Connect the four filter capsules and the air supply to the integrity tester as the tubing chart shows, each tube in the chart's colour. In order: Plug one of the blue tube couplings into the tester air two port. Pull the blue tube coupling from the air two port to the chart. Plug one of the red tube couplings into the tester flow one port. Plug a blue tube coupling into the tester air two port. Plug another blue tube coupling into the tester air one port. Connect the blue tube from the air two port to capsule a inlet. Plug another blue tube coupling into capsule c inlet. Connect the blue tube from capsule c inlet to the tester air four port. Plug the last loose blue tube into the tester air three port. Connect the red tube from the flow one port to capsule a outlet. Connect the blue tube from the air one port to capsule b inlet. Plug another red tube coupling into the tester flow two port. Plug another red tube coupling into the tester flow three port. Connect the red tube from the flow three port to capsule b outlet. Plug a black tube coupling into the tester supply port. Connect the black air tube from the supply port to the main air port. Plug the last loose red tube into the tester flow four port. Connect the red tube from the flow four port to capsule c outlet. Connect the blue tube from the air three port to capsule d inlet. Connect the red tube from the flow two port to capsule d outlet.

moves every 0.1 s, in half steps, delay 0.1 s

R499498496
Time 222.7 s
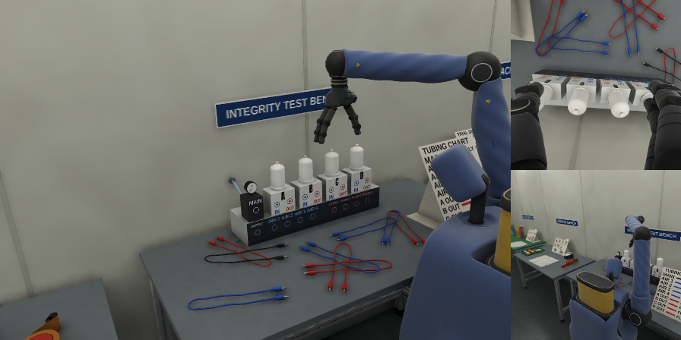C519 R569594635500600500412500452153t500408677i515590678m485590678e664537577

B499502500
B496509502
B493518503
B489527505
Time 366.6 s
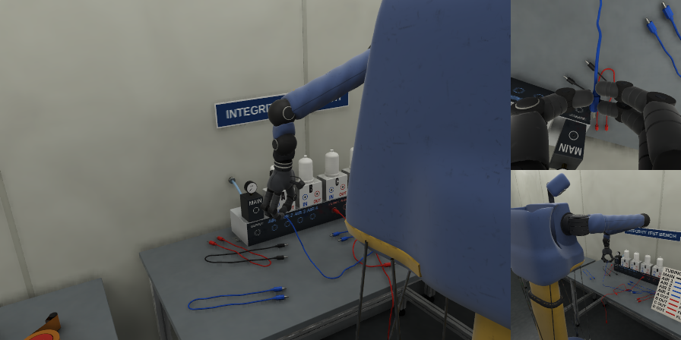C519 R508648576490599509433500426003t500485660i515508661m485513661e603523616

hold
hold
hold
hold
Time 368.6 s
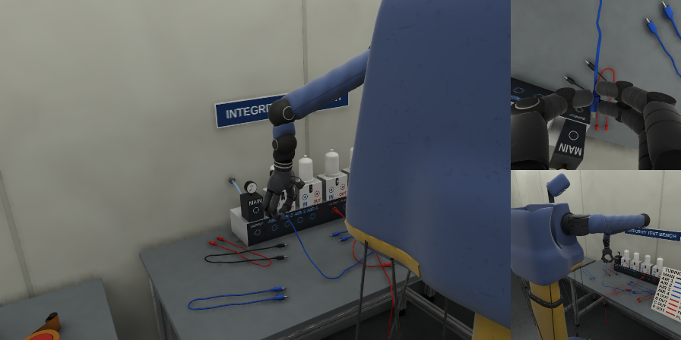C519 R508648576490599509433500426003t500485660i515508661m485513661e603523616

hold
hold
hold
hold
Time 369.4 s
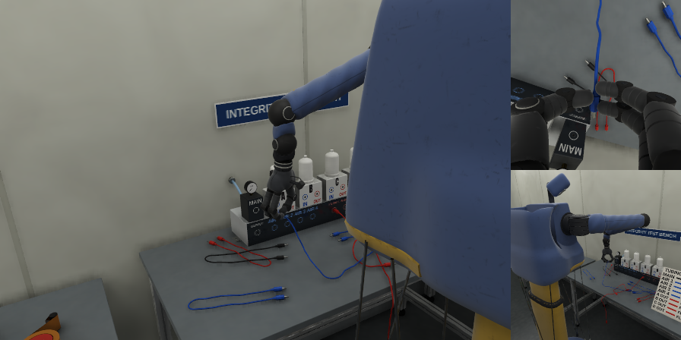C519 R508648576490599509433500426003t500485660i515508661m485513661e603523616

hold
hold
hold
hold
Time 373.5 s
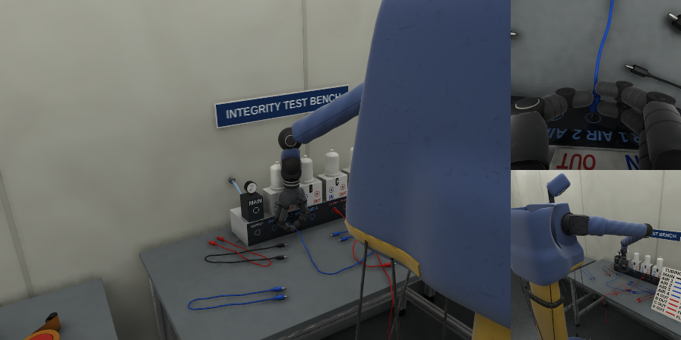C519 R521682619499600502413500451003t500485660i515508661m485513661e615542615

R496496504t500518489i500486491m500484492e488498499
R495496507t500519487i500485490m500483491
R495494509t500521486i500483489m500481490
hold
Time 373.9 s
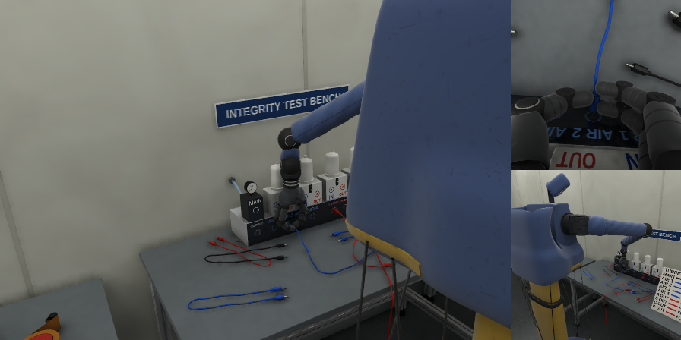C519 R520682619499600502413500451003t500485660i515508661m485513661e614541615

hold
Rt500521485m500481489
hold
hold
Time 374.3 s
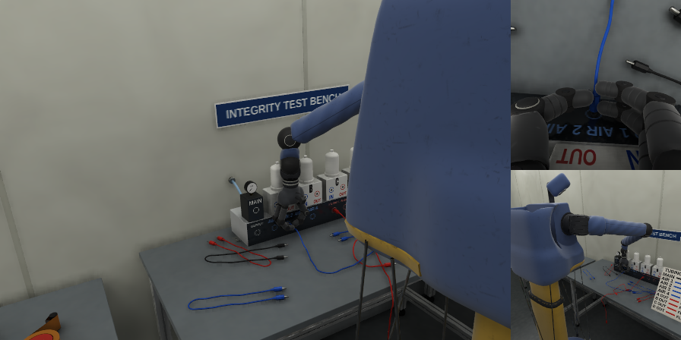C519 R520682620499600502413500451003t500485660i515508661m485513661e614541616

R498496502502500500500
R495496507504500502500
R493496509508500503500
R493494513509502505500
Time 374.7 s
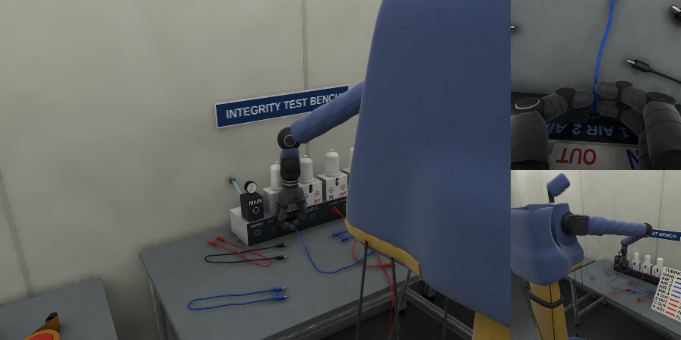C519 R520682620499600503413500451003t500485660i515508661m485513661e614541615

R491494515506502503500
R490494517504500502500
R491494513
hold
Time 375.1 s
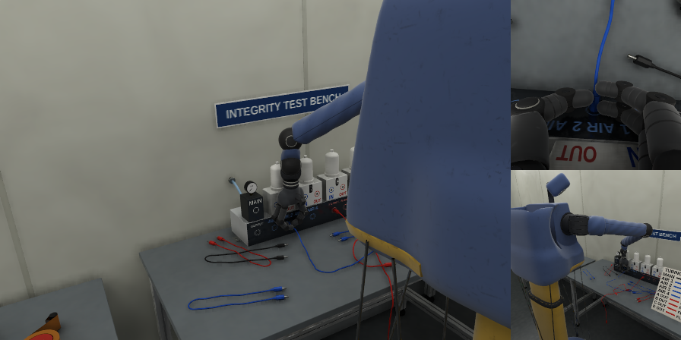C519 R519682622497600507413501451003t500485660i515508661m485513662e614541615

hold
R496494502496500498500
R501494494489502495500
hold
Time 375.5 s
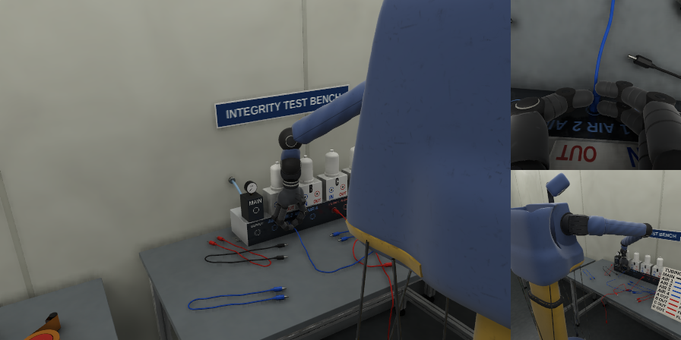C519 R519682622497600506413501451003t500485660i515508661m485513662e614541615

R503496494
Rt500520486m500482489
R501496494492498497500t500517489i500487492m500485492
Rt500518488i500486491m500484491
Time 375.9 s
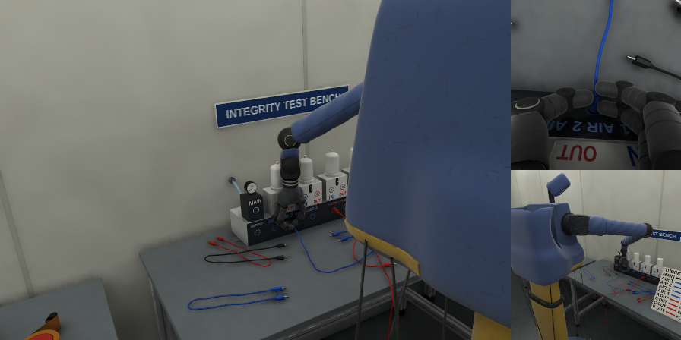C519 R519682621498600505412500452003t500485660i515508661m485513662e614541616

R502496496494500497500
R502496496496500496500t500516490i500488492m500486492
R500496498t500511492i500493494m500491494
Rt500501497i500504497m500500497
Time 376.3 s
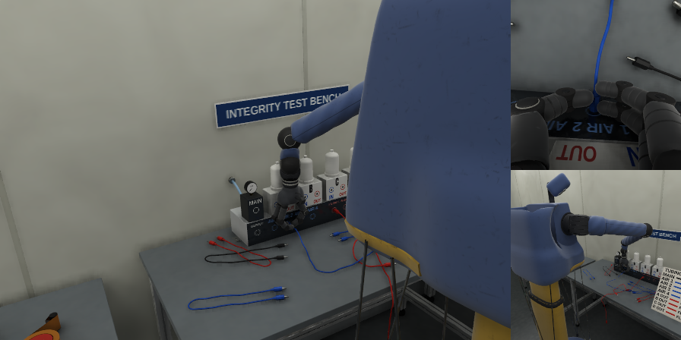C519 R519682621498600504413500451003t500485660i515508661m485513662e614541616

Rt500494500i500511499m500506499
Rt500493500i500511500m500507499
Rt500493500i500509501m500507500
Rt500497499i500504500m500503500
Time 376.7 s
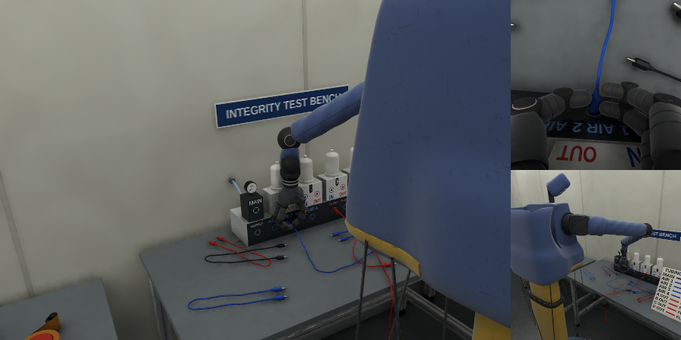C519 R520682621499600504413500451014t500481659i515517660m485517660e614541615

Ri500501500
Rt500501500
Rt500502500
R498496500500498500500t500504499i500498499m500498499
R498496502504494502500t500502500i500498500m500498500
R498496502504492504500t500503499i500497499m500497499
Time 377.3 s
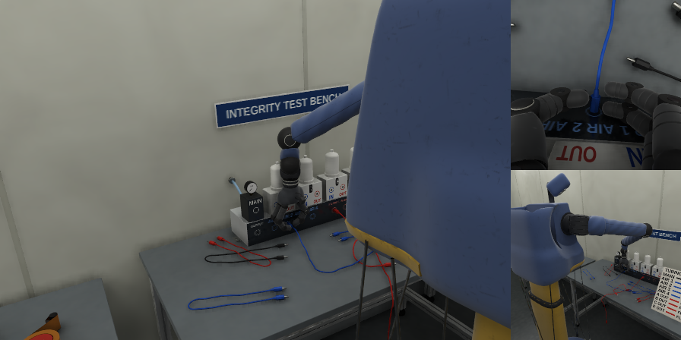C519 R520682621498600504413500451018t500480658i515520660m485520660e614541615

R500496500504492504500t500507496i500494497m500494497
R500496498t500501500i500499500m500499500
R498498496502498500500t500497501i500501501m500501501
Rt500495503
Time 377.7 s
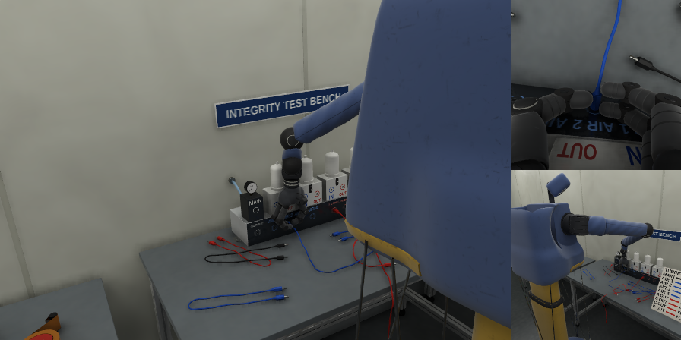C519 R519682622496600507415500447009t500484656i515516658m485516658e616541616

Rt500497502
R500496498t500504501i500496501m500496501
Rt500506500
Ri500495500m500495500
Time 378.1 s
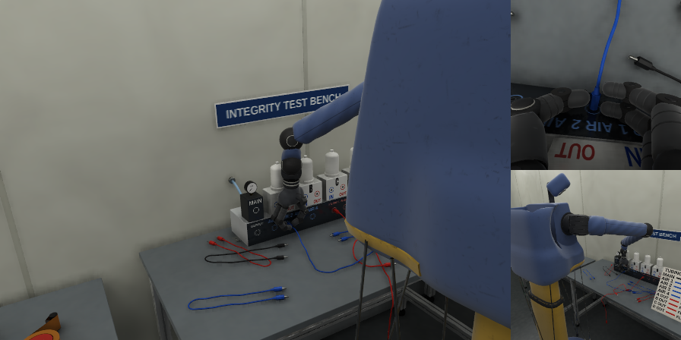C519 R519682622496600508416501447014t500481659i515517660m485517660e615541616

Rt500504500i500494500m500494500
Rt500499499i500494499m500499499
Rt500500499i500499499m500498499
Rt500508495i500494496m500493496
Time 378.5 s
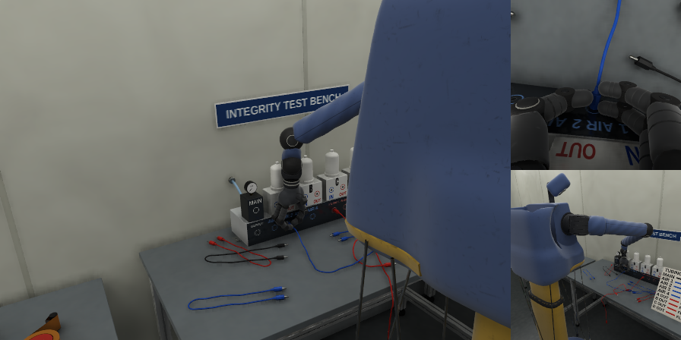C519 R519682622496600508416500447006t500484660i515512661m485513661e616541616

Rt500510495i500494496m500493496
Rm500492496
Ri500494497
Rt500510494i500493497m500491496
Ri500493496
Rt500511493m500490495
hold
Rt500512493i500492496
hold
Rt500513492i500491495m500489494
hold
Rt500514491i500490494m500488493
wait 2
Rt500516490i500489494m500487493
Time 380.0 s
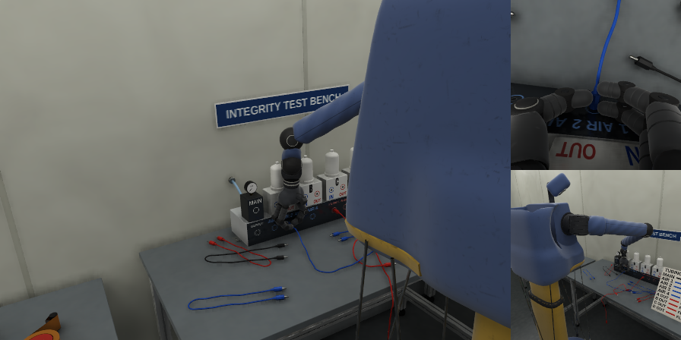C519 R519682622496600508415501447005t500484660i515511660m485513661e616541616

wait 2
R498496500t500517489i500488493m500486492
R496496504
R495496509t500518488i500487492m500485491
R491496511
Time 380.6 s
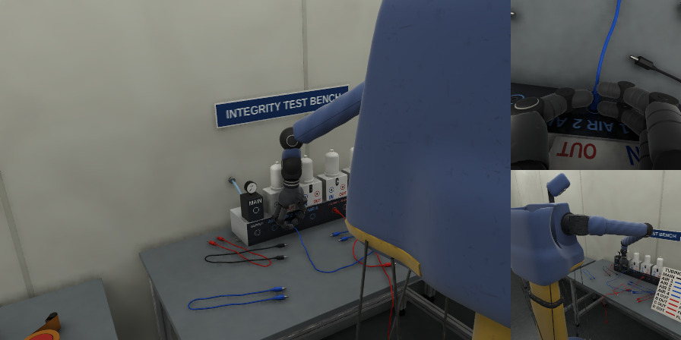C519 R519682622496600507415501447005t500485660i515510660m485513661e615541616

hold
R491496511t500519487i500486492m500483491
hold
hold
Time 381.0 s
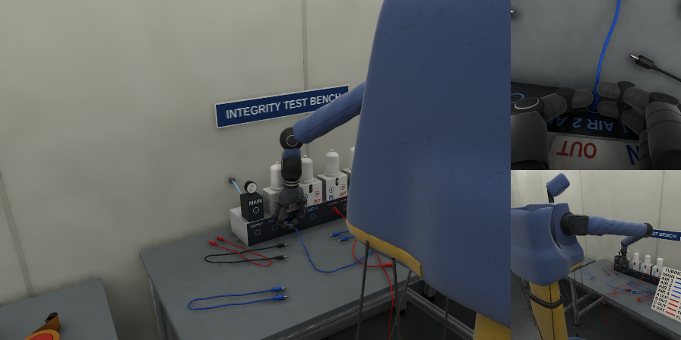C519 R519682622496600508416501446005t500484660i515510660m485513661e615541616

Rt500521486i500485491m500482490
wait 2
R498496500e496498500
R501496492e504494502
hold
R501496492
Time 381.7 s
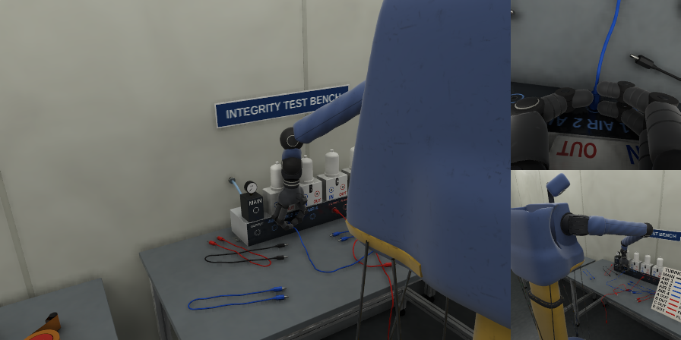C519 R519682622495600508415500447005t500485660i515510660m485513661e615540616

R501496492
hold
Ri500485490
Rt500515489i500490493m500487492
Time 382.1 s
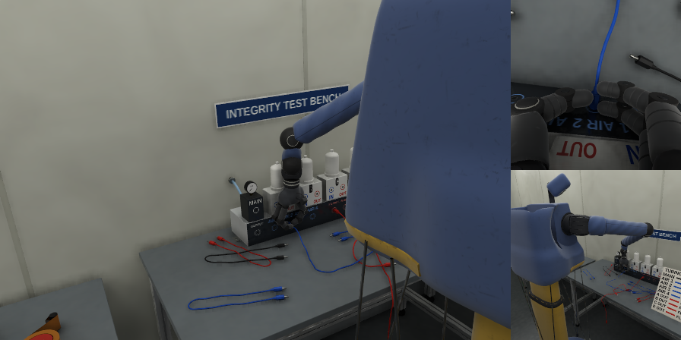C519 R519682622496600508415500447005t500485660i515510660m485513661e615540616

R499498494t500503496i500501498m500498497
Rt500495500i500509500m500506499
R500496496t500493500i500510500m500507499
Rt500493500i500510501m500508500
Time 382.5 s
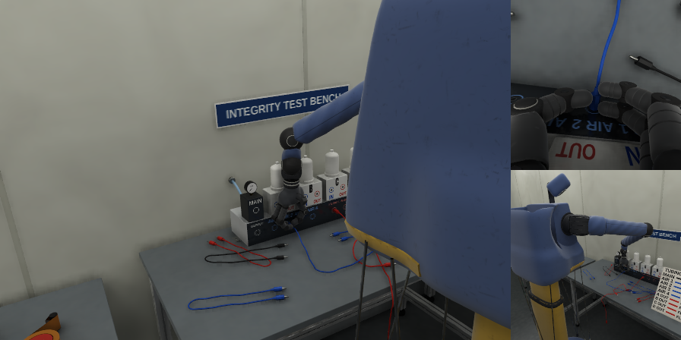C519 R519682622496600508415500447010t500483659i515514660m485515660e615540616

Rt500497499i500504500m500504500
Ri500501500m500501500
hold
R502492496t500498500i500502500m500502500
R507470487500498500500
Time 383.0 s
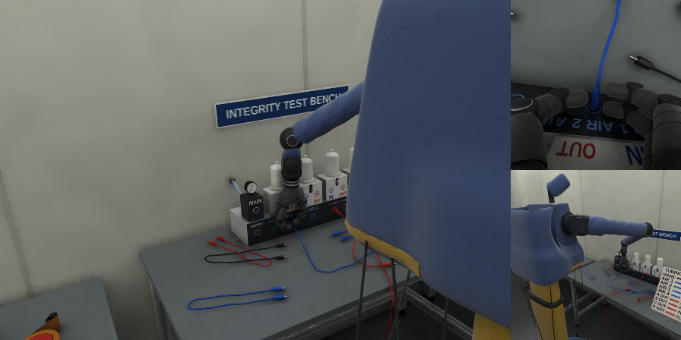C519 R519682622496600508416500447020t500478658i515521660m485521660e615540616

R516448476500490500500
R542450454500464502500
R568468429500436502500e571462509
R585486418500420500500
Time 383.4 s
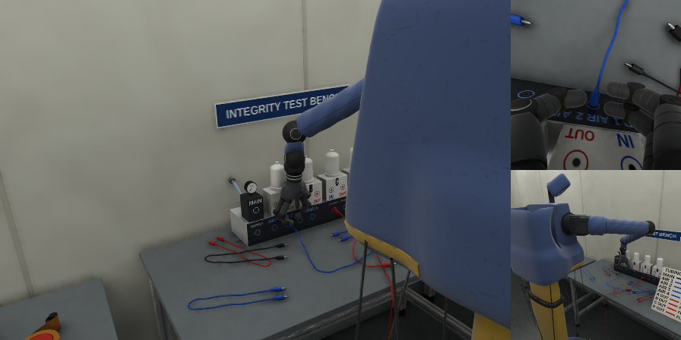C519 R523674617494600507422500438024t500476658i515523660m485523660e622535617

R586496415500414500500
R586504415500412500500e572486499
R585504418500414502500e572484497
R583504418498414502500e568486496
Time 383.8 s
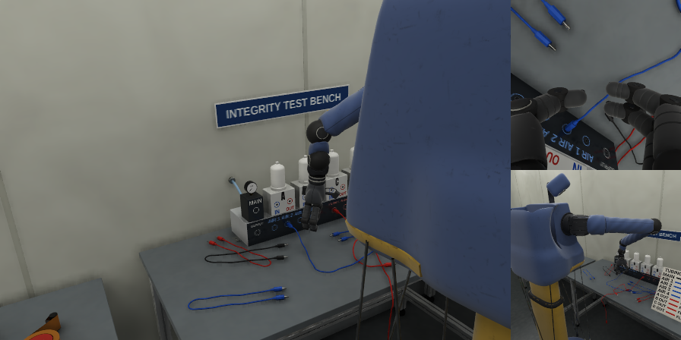C519 R541673600491599504472501404024t500476658i515523660m485523660e637529618

R586504415498414500500e568488496
R585500418498414500500e577512489
R585500418498414500500e579524485
R587504417498414500500e573514487
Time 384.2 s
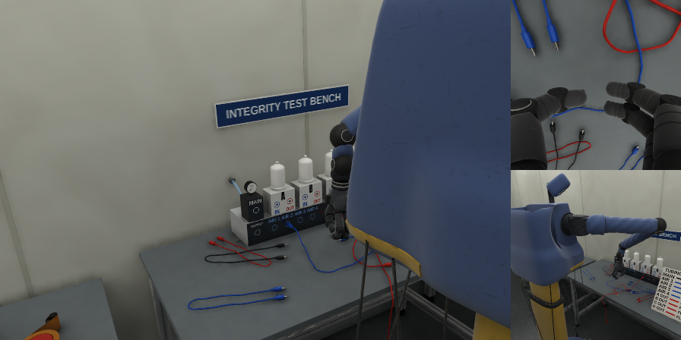C519 R558674583489599497533501406024t500476658i515523660m485523660e651528617

R582504416498414502500e571520483
R583502418496414500500e563522482
R583502418496414498500e555520485
R577502422498420500500e550526481
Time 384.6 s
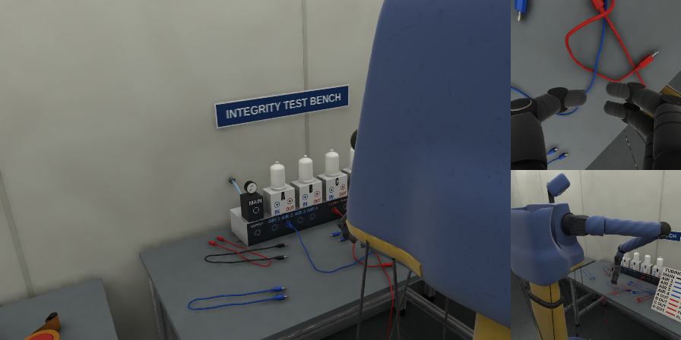C519 R577675566493599490582500443024t500476658i515523660m485523660e666532614

R569502427498426500500e545526484
R555502443498442498500
R535500463500462498500
R516498480500482498500
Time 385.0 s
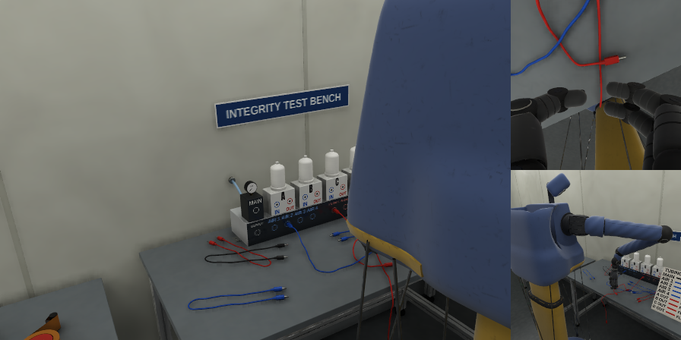C519 R592675552499599487600500492024t500476658i515523660m485523660e673536611

R505498491498494500500
hold
hold
R498518496
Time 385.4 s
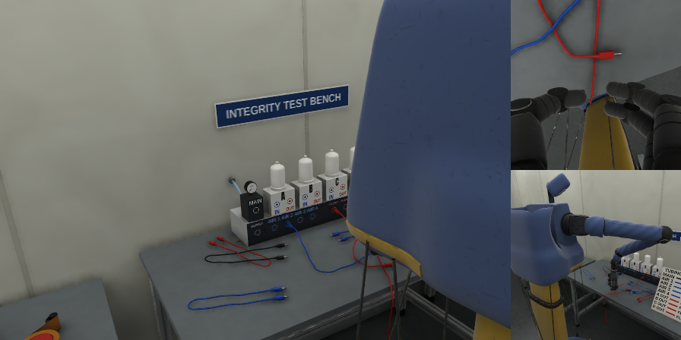C519 R594676550500599486600500501024t500476658i515523660m485523660e674537611

R495542494
R493558495
R496560496502500500500e484534498
R498550496
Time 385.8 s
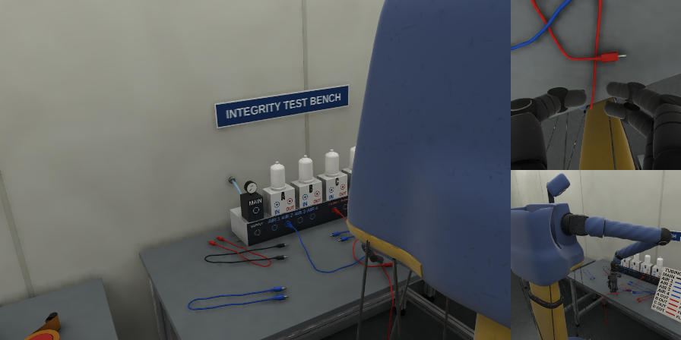C519 R593683549500599486600500501024t500476658i515523660m485523660e671542611

R500536496
R500524498
R500514498
hold
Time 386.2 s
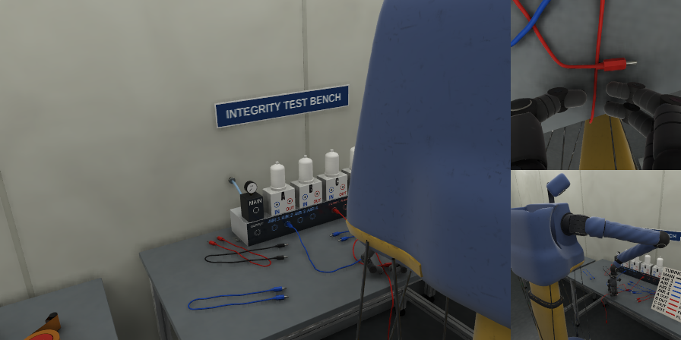C519 R593692549501599486600500501024t500476658i515523660m485523660e668547610

R498500498
hold
hold
Rt500505500i500497501m500496500
Rt500506500i500496501m500495500
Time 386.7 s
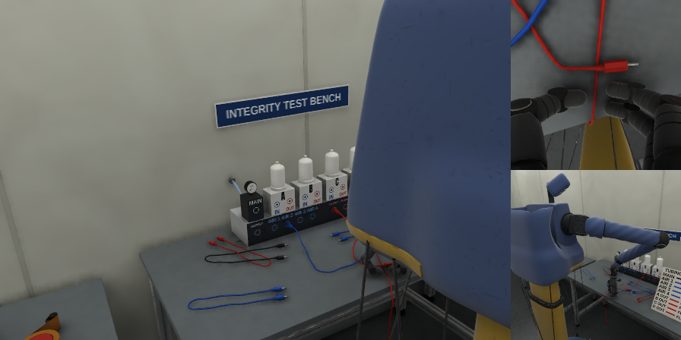C519 R593693549500599487600500501023t500477658i515522659m485522660e668547610

Ri500496501
R500500496t500503500i500496501m500495500
Rt500502500i500496501m500495500
Rt500503500i500496501m500495500
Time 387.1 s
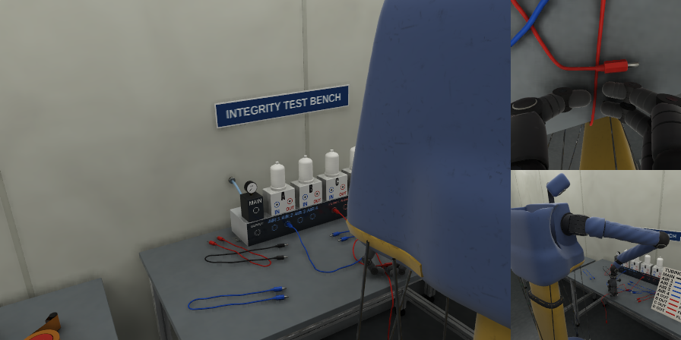C519 R593693549500599487600500501013t500482658i515517659m485517660e668547610

Rt500503500i500496501m500495500
Rt500504500i500496501m500495500
Rt500504500i500496501m500495500
Rt500504500i500496501m500495500
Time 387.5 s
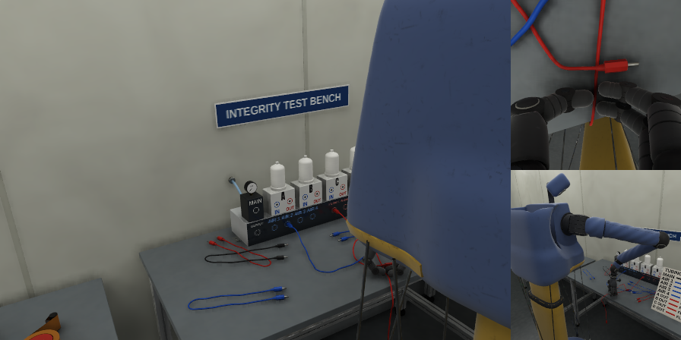C519 R593693549500599487600500501003t500486659i515512659m485511660e668548610

Rt500504500i500496501
Rt500504500i500496501m500495500
Rt500505500i500496501m500495500
Rt500505499i500496501
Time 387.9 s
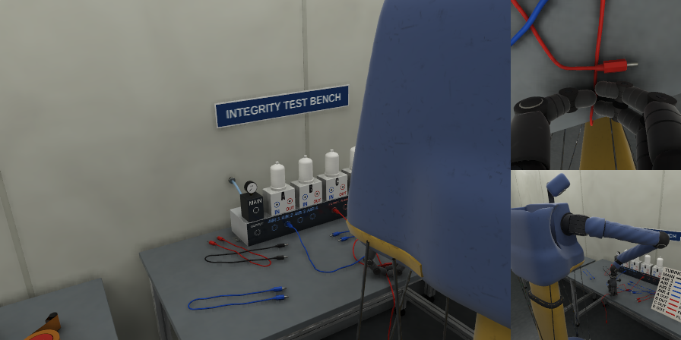C519 R593693549500599487600500501000t500489659i515508659m485507661e668547610

Rt500500499i500495501
Rt500504497i500497499m500495497
Rt500512492i500492495m500489493
Rt500519487i500487492m500485490
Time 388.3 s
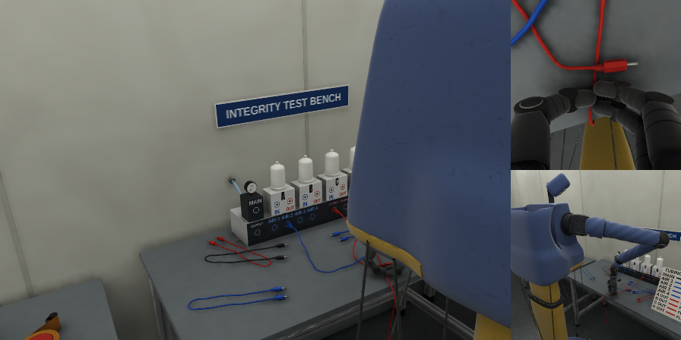C519 R593693549500599487600500501000t500489660i515506660m485505661e668547610

Rt500520485i500486490m500483488
hold
hold
Rt500519486i500486492
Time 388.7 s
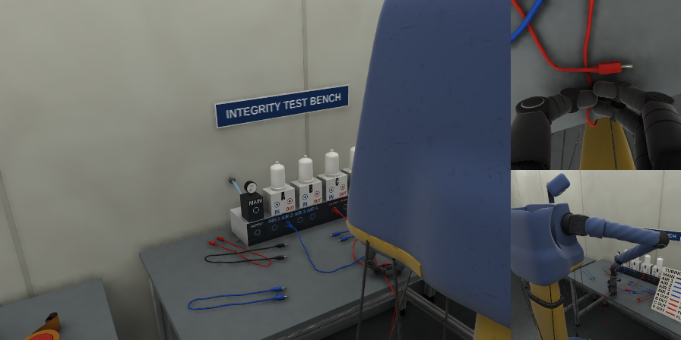C519 R593693549500599487600500501000t500491659i515506659m485505661e668548610

hold
hold
Ri500486491
hold
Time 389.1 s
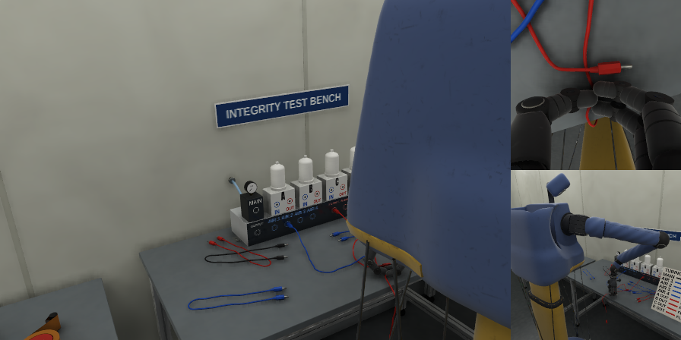C519 R593693549500599487600500501000t500491659i515506659m485505661e668547610

hold
hold
hold
hold
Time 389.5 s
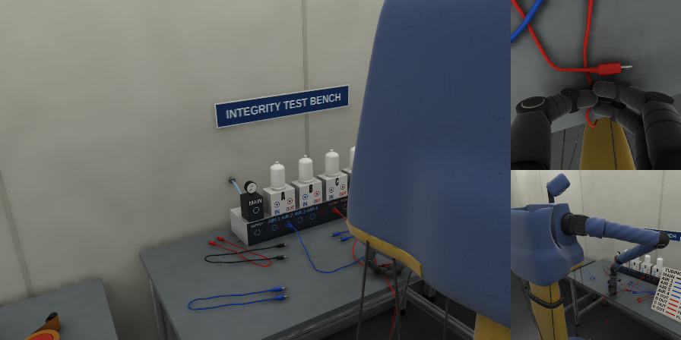C519 R593693549500599487600500501000t500491659i515506659m485505661e668547610

hold
R502476498
R504454502
R517444508m500483489
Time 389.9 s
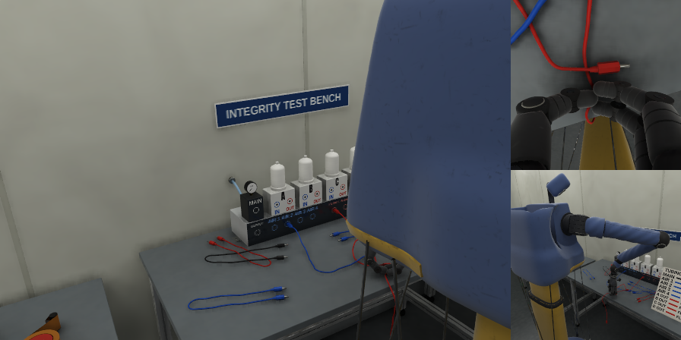C519 R593690549500599486600500501000t500491659i515506659m485505661e669547610

R530446515e554454493
R538450520e565460484
R538452524e584478472
R535450525e580480470
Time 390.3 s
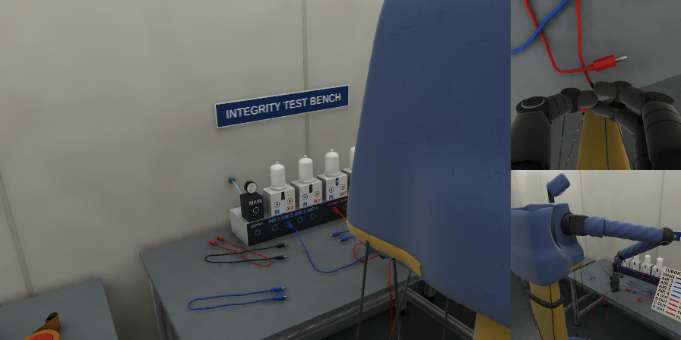C519 R599680553500599487600500501000t500491659i515506659m485505661e679538609

R531446525
R525442526
R524444524
R522450520
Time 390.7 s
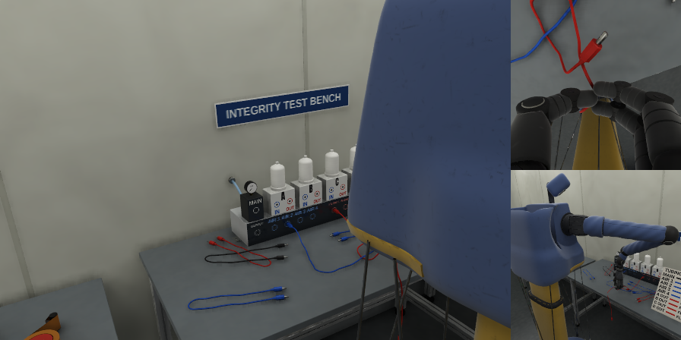C519 R606669559500599486600500501000t500491659i515506659m485505661e693533604

R519460514
R511476507
Rt500516488i500488493m500486491
R498498498t500513491i500491495m500488493
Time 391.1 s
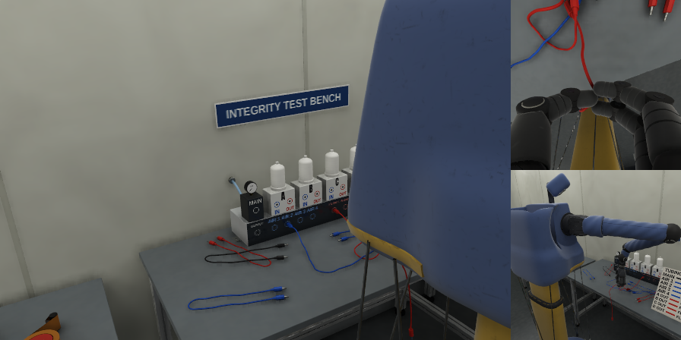C519 R609662562500599486600500501000t500491659i515506659m485505661e701528600

R498498498t500510494i500493497m500491495
hold
hold
Rt500510493
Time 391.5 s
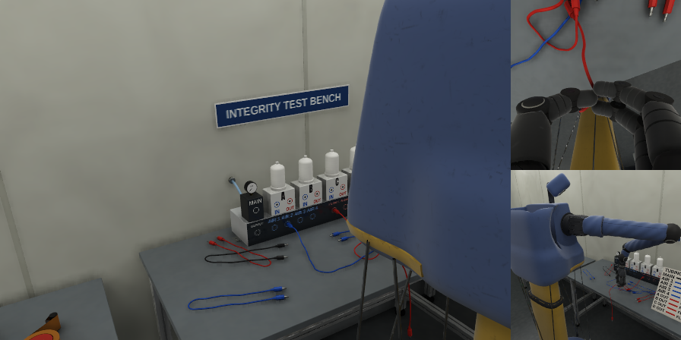C519 R609662562500599486600500501000t500491660i515506660m485505661e700528600

hold
hold
hold
hold
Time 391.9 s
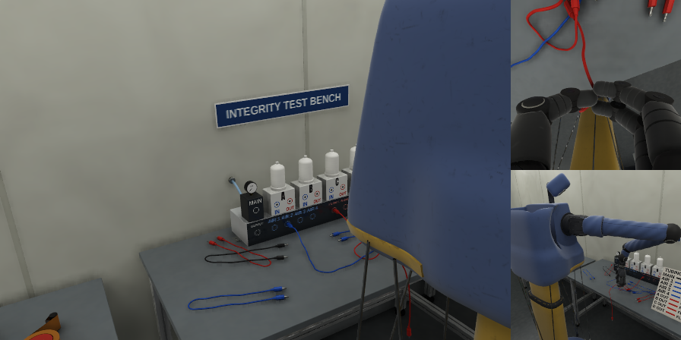C519 R609662562500599486600500501000t500491660i515506660m485505661e700528600

hold
R487474495
R477450494
R467432493t500511492i500492495m500490494e487468511
R463426493t500513491i500491495m500489493
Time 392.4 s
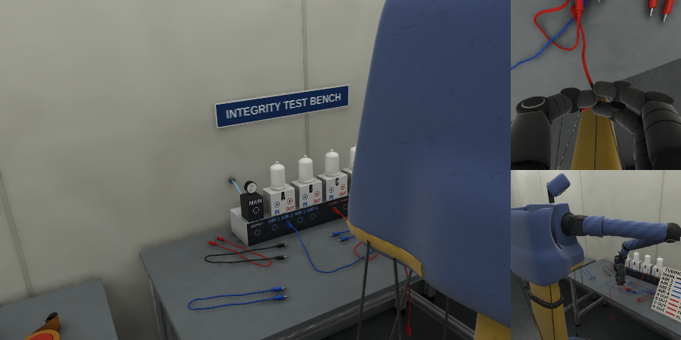C519 R607658562500599487600500501000t500491660i515506660m485505661e699526601

R459422494t500515490i500489494m500487492
R459424492500500502500t500516488i500488493m500486491
R457426490501500506500t500518486i500486491m500484489
R455428488501500512500t500520485i500485490m500483488
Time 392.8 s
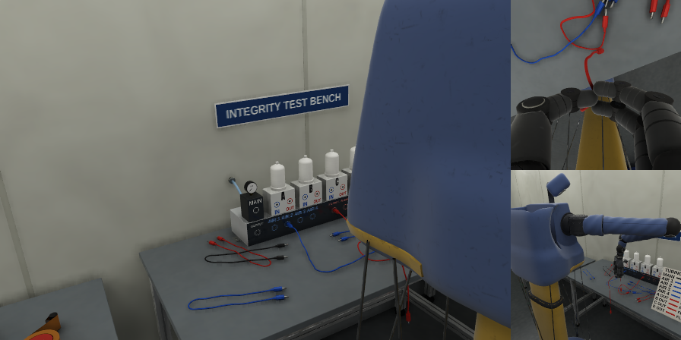C519 R598641561498599487600502501000t500491660i515506660m485505661e694518604

R451432489502500516500e515474493
R447434489500500518500e521476492
R445436487500500518500t500519486i500486491m500484489e519480490
R441438488500500518500m500483489e515484493
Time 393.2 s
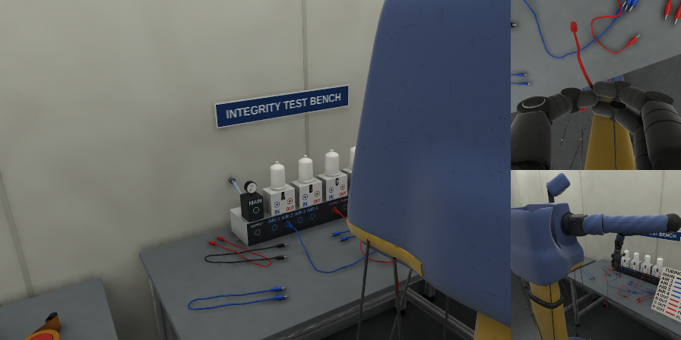C519 R589628559489599488599511501000t500492660i515506660m485505661e694514604

R440442486498500518500t500520484i500485490m500483488e511488493
R441446488498500518500e509490493
R459460492497500512500
R479482494
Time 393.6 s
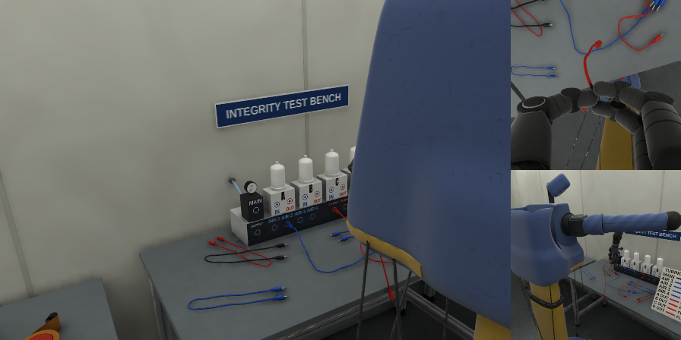C519 R576616557477596487597524501000t500492660i515506660m485505661e693510605

R489488495498500504500t500519486i500486491m500484489
R491490495498498504500t500516488i500488493m500486491
R489490493498498504500t500512491i500491495m500489493e507484493
R487490493t500510493i500493496m500491495e496460498
